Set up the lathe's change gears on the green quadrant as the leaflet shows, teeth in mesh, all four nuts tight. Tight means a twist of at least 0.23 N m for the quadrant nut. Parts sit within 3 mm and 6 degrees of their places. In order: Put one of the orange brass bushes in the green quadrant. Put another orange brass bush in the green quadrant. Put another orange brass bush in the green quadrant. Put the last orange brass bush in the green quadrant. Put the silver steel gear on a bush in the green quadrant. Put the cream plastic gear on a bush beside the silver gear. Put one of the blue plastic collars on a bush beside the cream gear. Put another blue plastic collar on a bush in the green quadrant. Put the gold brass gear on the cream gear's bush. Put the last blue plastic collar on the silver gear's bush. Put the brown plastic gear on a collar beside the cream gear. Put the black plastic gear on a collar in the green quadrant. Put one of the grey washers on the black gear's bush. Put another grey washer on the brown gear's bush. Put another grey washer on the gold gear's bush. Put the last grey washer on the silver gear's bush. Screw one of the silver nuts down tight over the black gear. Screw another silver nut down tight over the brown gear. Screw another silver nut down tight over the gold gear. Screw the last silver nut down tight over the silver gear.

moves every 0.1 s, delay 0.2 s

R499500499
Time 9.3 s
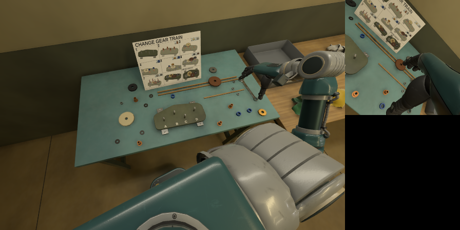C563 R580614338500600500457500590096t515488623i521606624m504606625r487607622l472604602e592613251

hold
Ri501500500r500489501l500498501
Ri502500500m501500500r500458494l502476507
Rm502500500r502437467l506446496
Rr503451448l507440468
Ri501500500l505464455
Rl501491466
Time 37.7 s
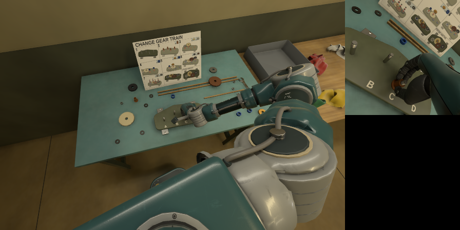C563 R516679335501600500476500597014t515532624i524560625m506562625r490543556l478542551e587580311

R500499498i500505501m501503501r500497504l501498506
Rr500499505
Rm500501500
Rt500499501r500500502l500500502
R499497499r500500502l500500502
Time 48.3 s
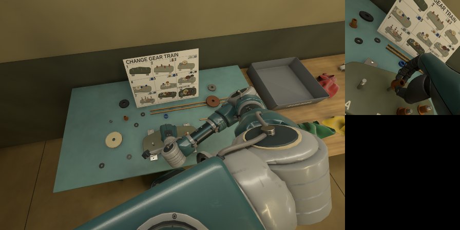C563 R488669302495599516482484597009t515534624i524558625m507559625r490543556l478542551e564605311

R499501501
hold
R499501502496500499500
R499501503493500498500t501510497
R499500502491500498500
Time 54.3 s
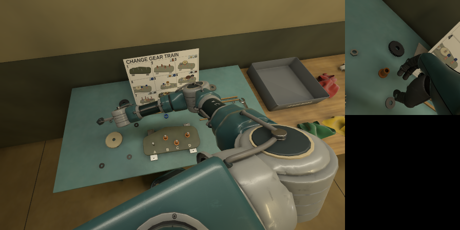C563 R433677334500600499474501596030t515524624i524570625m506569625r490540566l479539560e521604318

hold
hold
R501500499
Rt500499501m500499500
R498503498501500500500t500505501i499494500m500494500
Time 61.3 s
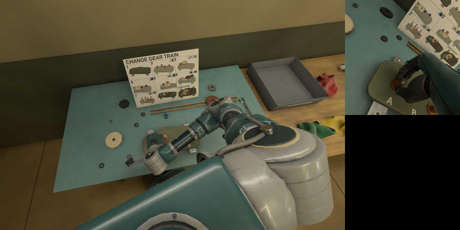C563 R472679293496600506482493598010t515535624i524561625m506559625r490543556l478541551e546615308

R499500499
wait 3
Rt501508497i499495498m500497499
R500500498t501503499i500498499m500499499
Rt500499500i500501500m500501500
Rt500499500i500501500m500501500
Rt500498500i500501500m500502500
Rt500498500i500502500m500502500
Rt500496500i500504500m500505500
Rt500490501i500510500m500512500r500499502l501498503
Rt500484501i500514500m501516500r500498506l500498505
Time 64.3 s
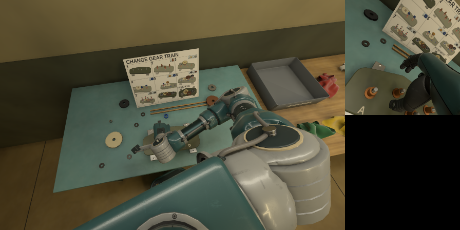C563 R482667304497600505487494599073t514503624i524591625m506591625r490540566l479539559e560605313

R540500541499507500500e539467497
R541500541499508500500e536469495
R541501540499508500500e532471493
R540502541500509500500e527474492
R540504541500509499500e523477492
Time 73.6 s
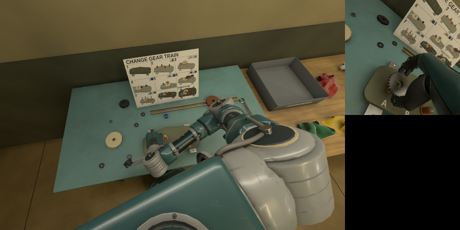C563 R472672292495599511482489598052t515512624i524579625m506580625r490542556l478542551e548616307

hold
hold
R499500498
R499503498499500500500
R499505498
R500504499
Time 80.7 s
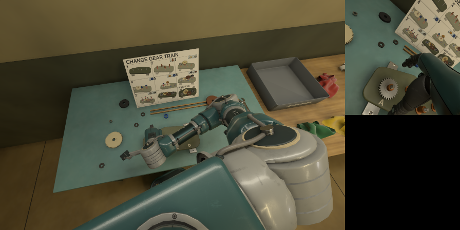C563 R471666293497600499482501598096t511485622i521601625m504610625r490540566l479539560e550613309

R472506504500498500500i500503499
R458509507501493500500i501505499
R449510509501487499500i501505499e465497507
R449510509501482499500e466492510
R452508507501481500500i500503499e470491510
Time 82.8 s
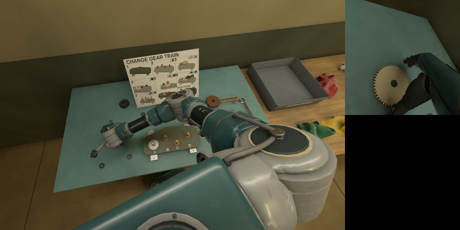C563 R414685304500600500423500563096t511485622i522611622m504611625r490540566l479539560e508608311

R496511494
R497512495
R498509497
R499505499
hold
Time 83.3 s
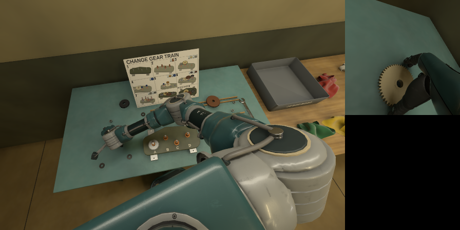C563 R413689302500600500423500563096t511485622i522611622m504611625r490540566l479539560e507610308

hold
R501501499t504506502i502492503m502492500
R501501498499500500500t504508503i502490504m502490501
Rt503508503
Rt501501501i500493501m501493501
Ri500499500
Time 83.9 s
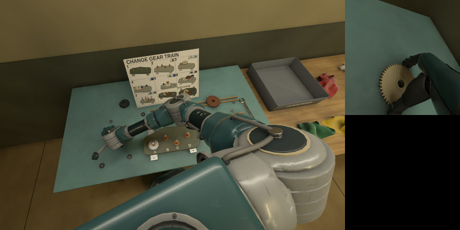C563 R412690302500600500423500563096t514489623i523605625m506607624r490540566l479539560e507611307

Ri500501500m500494501
Rt500500501m500494501
hold
Rm500494500
Rt500499500
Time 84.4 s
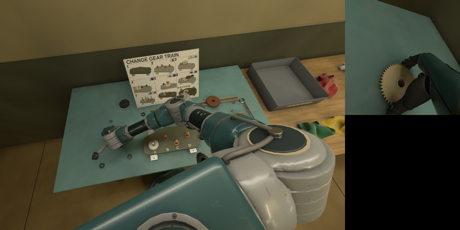C563 R412690302499600500423499563096t515489623i524604625m506603625r490540566l479539560e507611307

Rt500503501i500499501m500499501
Rt500509502i500497501m500498501r500500499l500500499
Rt500511503i500495501m500496501r500500497l501500497
Rm500495501
Rt500509502i500495501m500493500r500500497l501501497
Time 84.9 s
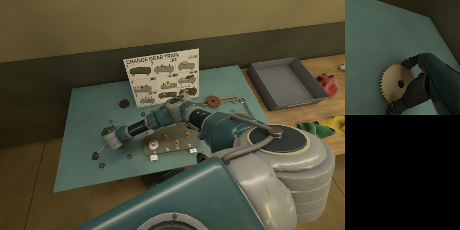C563 R412690302499600500423500563096t515490624i524603625m506602625r490540566l479539560e507611308

Rr500500497l501500497
R500501499m500493501r500500497l500500498
R501497499i499496501r500500497l500500498
R501492499
R501485499r500501497l500501498
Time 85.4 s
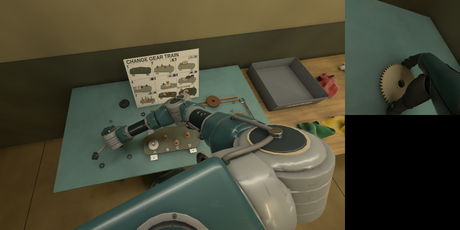C563 R412690302500600500423500563096t515491624i524602625m506602625r490540561l479539555e507610308

R500478500
R500469500e502487513
R499461499t499509502r499501499l500501499e501484516
R499457499e500483515
R499460498e500485513
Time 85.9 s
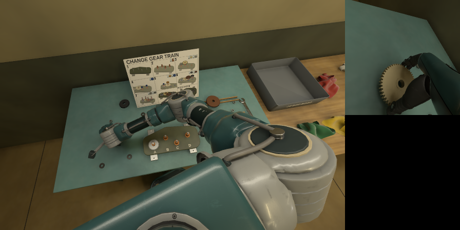C563 R413683302500600500423500563095t515491624i523601625m506601625r490541557l479540552e509607311

R500475499r500502499l500501499e499490508
R500491498
hold
hold
B500500499
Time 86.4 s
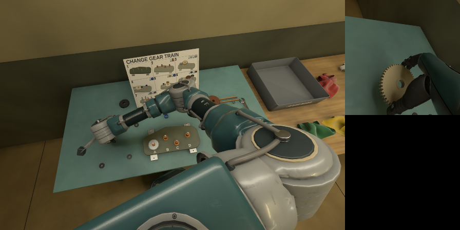C563 R413665302500600499423500563095t515491624i523601625m506601625r490542556l478542551e509601317

B497497490
B491492473
B484487454
B480483441
B479482438
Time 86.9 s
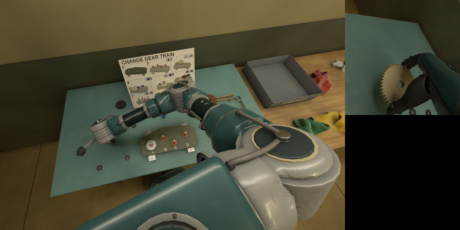C563 R414666302500600499423501563095t515491624i523601625m506601625r490543556l478542551e508601316

B481483442
B485487454
B491492471
R496500499
hold
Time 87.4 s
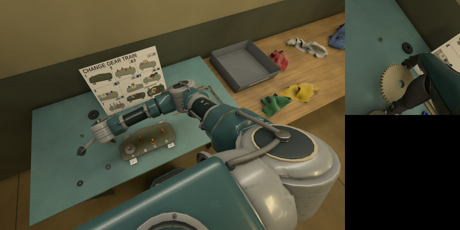C563 R412665302500600499423500563095t515491624i523601625m506601625r490543556l478542551e506601317

hold
hold
hold
hold
hold
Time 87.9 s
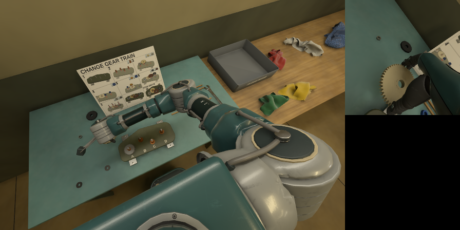C563 R413665302500600499423500563095t515491624i523601625m506601625r490543556l478542551e509601316

hold
hold
hold
R515500498500501500500
R531501498500502500500
R543502498499508499500
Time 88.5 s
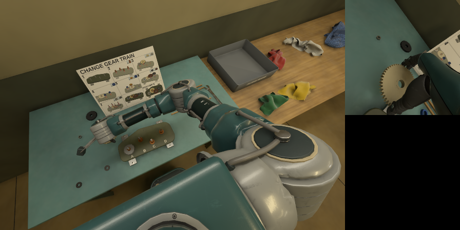C563 R413665302500600499423500563095t515491624i523601625m506601625r490543556l478542551e509601317

R545502498497514498500e531506503
R542501498496518498500e527506501
R538501498496519497500e524507498
R539501497496519497500e525507496
R541503497497518497500e527506496
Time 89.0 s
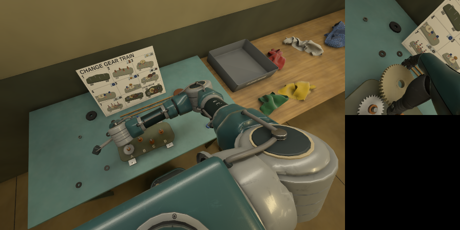C563 R434666301501600495438504578095t515491624i523601625m506601625r490543556l478542551e524604318

R536507497498513498500
R526510497499507498500
R513508498499503499500
R503503498
hold
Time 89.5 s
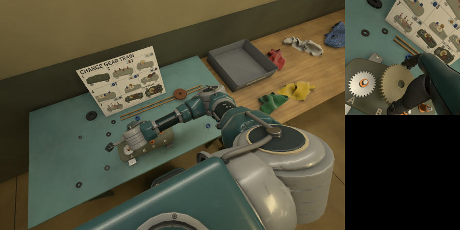C563 R452669300503599490457510590095t515491624i523601625m506601625r490543556l478542551e536608316

hold
R498503500502503496500
R496507501503506493500
R495509500502505494500
R497508499
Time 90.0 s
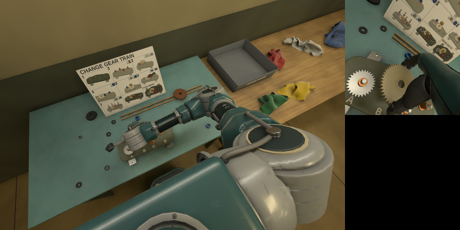C563 R452671301506599491460510591095t515491624i523601625m506601625r490543556l478542551e536609315

R500505499t501508502i500495501
hold
hold
hold
hold
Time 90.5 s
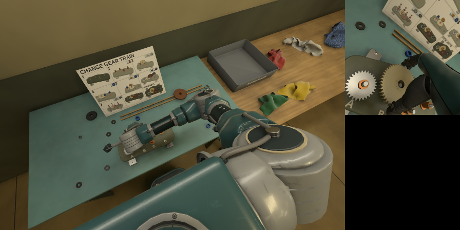C563 R451674301509599492464511593095t515490624i524600626m506601626r490543556l478542551e532611314

hold
R499501499
R499503500
R500504500t499510502i500497501m500495500
R500503499
R500502499
R500502499
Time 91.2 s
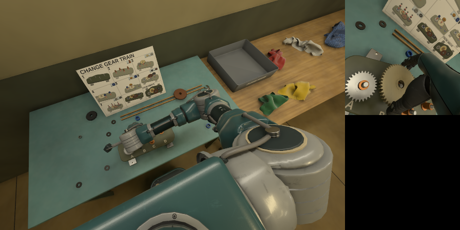C563 R451675301509599492464511593095t515491624i524600626m506601626r490543556l478542551e532611313

hold
R500501498
R501501497
R501501496
R501500496
R501500496
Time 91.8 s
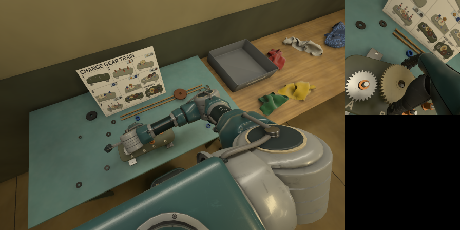C563 R451675301509599492464511593095t515491624i524601626m506601625r490543556l478542551e532611313

R501501496502499500500
R501500497504499501500t501509502i499496501
R500500496506500503500
R500500497506500503500
R500501498505500502500
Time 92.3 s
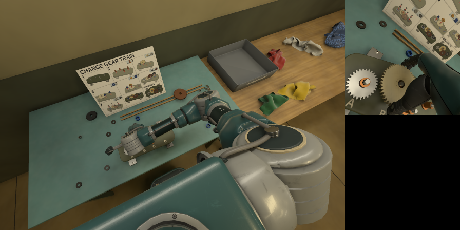C563 R452675300508600496463507593095t515491624i524601626m506601625r490543556l478542551e533612312

R499501500503500501500
hold
hold
hold
hold
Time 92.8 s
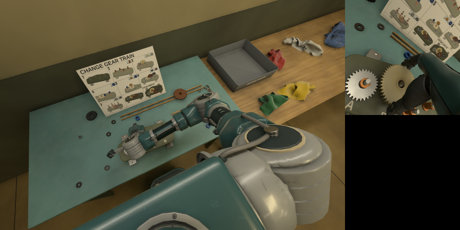C563 R452676301505600502463500593095t515491624i523601626m506601625r490543556l478542551e533613312

hold
R500500498500500501500
R501502498499500503500
R501503498499500504500
R501504499t499508502
R500504498
R499504498
R499504498
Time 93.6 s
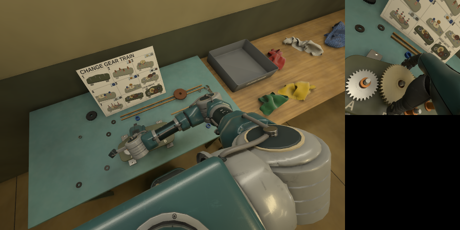C563 R452677300501600501463500593095t515491624i523601626m506601625r490543556l478542551e535613311

R500504499
R500504499
R499504499
R499504499
R499504499
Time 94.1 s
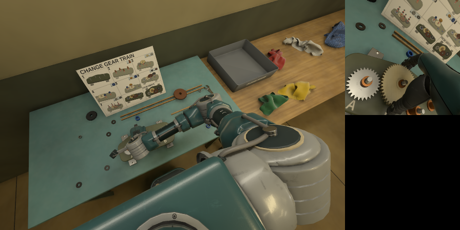C563 R452679300501600500463500593095t515491624i523601626m506601625r490543556l478542551e535614310

R500503499
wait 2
Rt500504501i500498500m500497500
Rt499500500i500499500m500499500
Rt500499500i500501500m500501500
Rt500499500i500502500m500502500
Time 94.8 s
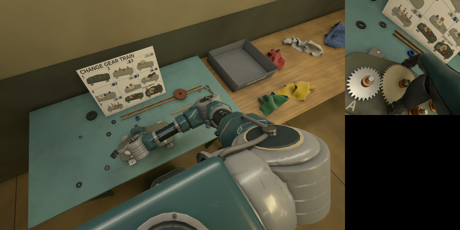C563 R452681301501600500463500593096t514490624i524601625m506601625r490543556l478542551e535614310

Rt500499499i500502499m500503500
Rt500498499i500502499m500503500
hold
Ri500503499
Ri500504499
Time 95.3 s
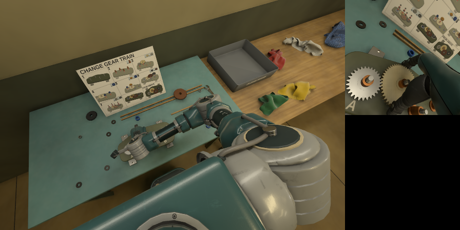C563 R452681301501600501463500593096t514487622i524602625m506605625r490543556l478542551e535614310

hold
Rm500501500r500499501l500499501
Rr500499502
Rt501501501r500498506l501498505
Rr500499504l501499503
Rl501499505
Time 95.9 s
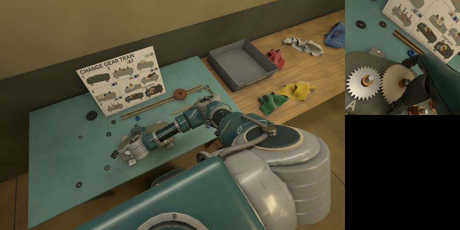C563 R452681300501600501463500593096t514487622i524606624m506606625r490542556l478541551e535614310

Rr500500502l500499504
hold
R499499499r500500502
R499495499r500500502
R500490498r500500502
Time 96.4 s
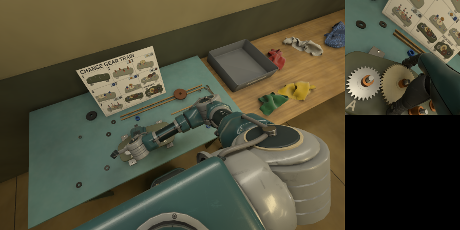C563 R452681301501600501463500593096t515488623i524606624m506606625r490541562l478539558e535614310

R500483498r500500502e500494507
R500477498l501500501
R500472499
R500471499
R499477499
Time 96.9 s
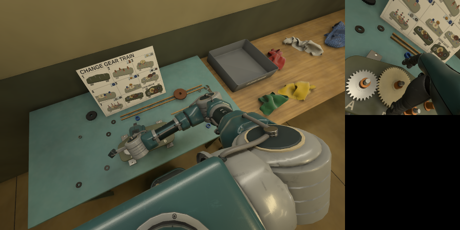C563 R452675300501600501463500593096t515488623i524606624m506606625r490541565l478539559e535612312

R499489499
hold
hold
R514500503t500503501i500495501m500497500e514494505
R531500507t500508501i500489501m500491500e531489507
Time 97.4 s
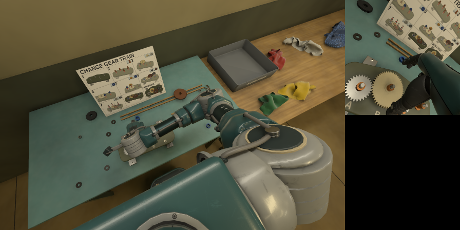C563 R452666300501600501463500593096t515488623i524606624m506606625r490541566l479539560e535610314

R546500511500499500500t500512501i500486500m500487500e548484507
R553501512t500512500i500488500m501488500e556480504
R555502512500498500500t499511500i500488500m501488500e559476501
R554502512500498500500t500512500i500487500m500488500e558473497
R554504512500498500500t500514500i500488500m500488500e558470493
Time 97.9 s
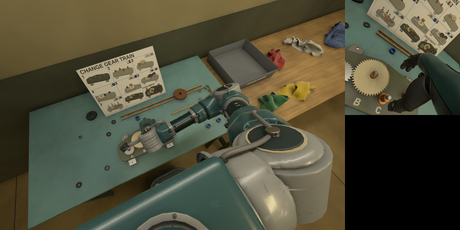C563 R469666305501600501462500593076t515500624i524590625m506593625r490541566l479539560e552604316

R554506512500498500500t500512500i500495500m500489500e556468488
R555507512500497500500t500503500i500496500m500495500e553465485
R555508511500497500500t500502500m500496500
R554508511500497500500i500499500m500499500
R554509511499497500500t500506499i500497499m500497499r500500499l500500499
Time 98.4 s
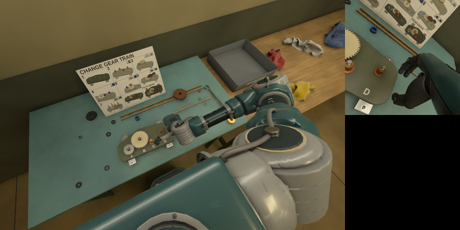C563 R497668312501600500458500591044t515517624i524576625m506576625r490541566l479539560e581589312

R554509512500497500500t500500499i501500500m499500500r500499501l500501500
R555509512500497500500t500504500i500498500m500498500r500499500l500500499
R555509511t500499501i500501501m500500501r500500501l500500501
R555509510500498500500
R553511510500498500500t500499500i500501500m500501500
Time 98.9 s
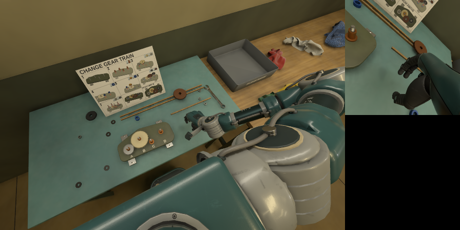C563 R525673319500600500453500588039t515519624i524573625m506574625r490540566l479539559e600571300

R550514510500498500500
R536519507
R520521504
R507515502
hold
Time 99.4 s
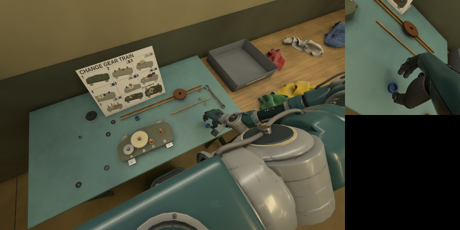C563 R551680324500600500450500587040t515519624i524574625m506574625r490540566l479539560e606562293

hold
hold
hold
hold
R499499500
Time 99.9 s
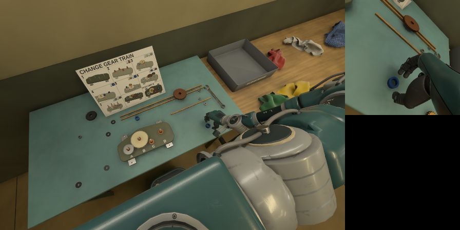C563 R553684325500600500450500587040t515519624i524574625m506574625r490540566l479539560e606565294

hold
R498499500
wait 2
R495504499t500503500i500497500m500497500
R492509499t500505500i500495500m500495500
R493511498500499500500t500505500i500495500
R496509498t500504500i500495500m500495500e495508505
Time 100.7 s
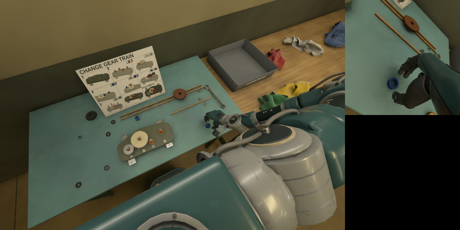C563 R553685325500600500450500587038t515520624i524573625m506574625r490540566l479539560e605565295

R498505499t500504500i500495500m500495500e496504505
Rt500504500i500495500m500495500
R499500499t500504500i500495500m500495500
Rt500499500i500495500m500499500
Rt500504499i499498499m500499499r500500499l500500499
